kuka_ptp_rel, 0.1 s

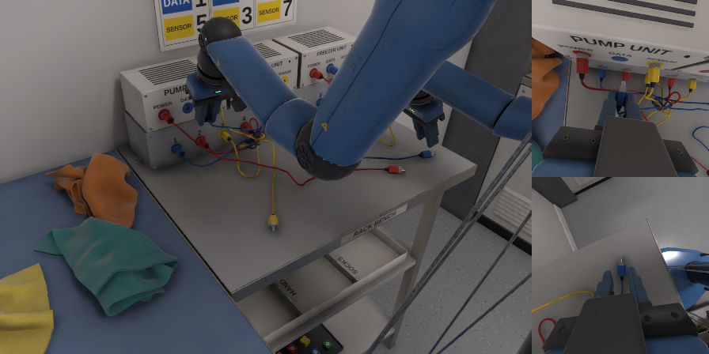R joints -6 -6 105 -24 -106 104, 379 -275 62, -10 -41 -91, -97 23 0, 28. L joints -1 18 91 1 -85 -3, 633 203 147, 41 -3 -91, -6 -100 0, 18. Torso joints 800. Base. Camera -162 613 629, 65 -48 -59, -58 -82 2

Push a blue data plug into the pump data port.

L: PTP_REL {A1 0.00, A2 0.27, A3 -0.47, A4 -0.24, A5 0.20, A6 0.68}
L: GRIP(0.3)
